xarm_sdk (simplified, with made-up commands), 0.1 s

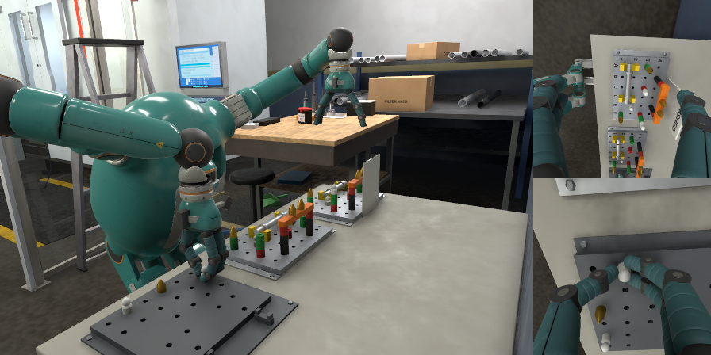R 427 -301 28, 0 -1 -100, 100 -1 0, 6, tips 0 -13 145, 12 10 146, -12 11 146. L 417 333 226, 0 0 -100, 100 -1 0, 126, tips 0 75 145, 12 -74 147, -12 -74 147. Base. Camera 908 -757 390, -56 78 -27, 82 57 -4
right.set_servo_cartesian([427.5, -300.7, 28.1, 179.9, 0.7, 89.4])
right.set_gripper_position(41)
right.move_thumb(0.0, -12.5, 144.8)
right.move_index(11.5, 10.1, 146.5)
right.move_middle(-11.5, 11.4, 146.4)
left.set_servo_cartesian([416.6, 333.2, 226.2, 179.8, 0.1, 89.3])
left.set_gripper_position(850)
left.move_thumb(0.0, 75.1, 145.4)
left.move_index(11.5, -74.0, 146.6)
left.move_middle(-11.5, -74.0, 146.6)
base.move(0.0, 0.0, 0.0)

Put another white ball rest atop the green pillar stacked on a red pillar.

right.set_servo_cartesian([427.5, -300.6, 28.2, 179.9, 0.7, 89.4])
right.set_gripper_position(0)
right.move_thumb(0.0, -5.4, 141.7)
right.move_index(11.5, 5.0, 144.3)
right.move_middle(-11.5, 5.4, 144.1)
left.set_servo_cartesian([416.5, 333.2, 226.3, 179.8, 0.1, 89.3])
base.move(0.0, -0.1, 0.0)
